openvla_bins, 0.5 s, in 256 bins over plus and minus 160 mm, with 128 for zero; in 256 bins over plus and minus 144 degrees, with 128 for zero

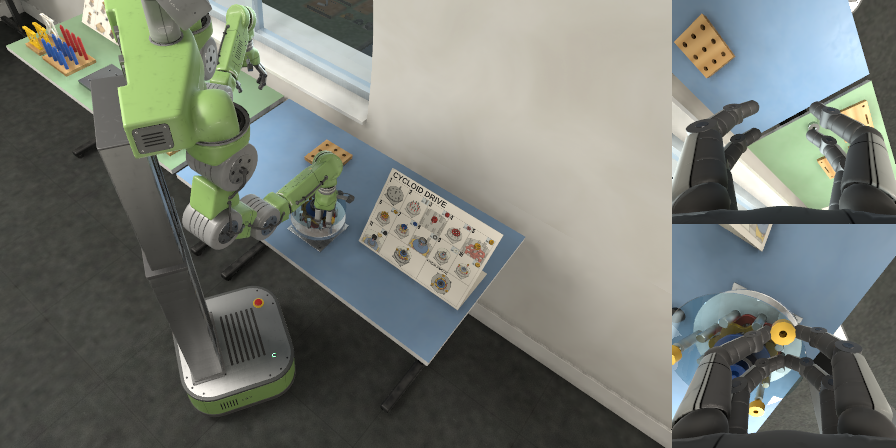R -36 -18 1706, -4 63 78, -19 76 -62, 20, tips 18 -18 146, 18 17 146, -18 5 142, -18 -5 142. L -310 -499 1811, -3 62 78, -96 20 -20, 56, tips 19 36 146, 18 -36 146, -18 -36 146, -18 36 146. Base. Camera 1462, 4 -62 -78

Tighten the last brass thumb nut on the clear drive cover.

139 119 135 126 163 171 10 128 126 129 128 131 130 128 130 129 128 126 129 128 128 128 128 128 128 114 128 128 128 128 128 128 128 128 128 128 128 128 128 128 128
